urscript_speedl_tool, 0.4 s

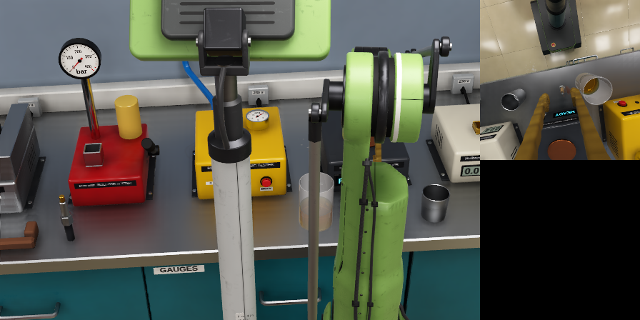R 231 1033 1381, 0 100 1, -100 0 -4, 45. Camera 1211, -2 59 81, 100 4 0

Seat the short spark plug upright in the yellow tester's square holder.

speedl(in_tool([-0.006, 0.004, 0.134, 0.00, 0.00, 0.00]), a=5)
rq_move(136)
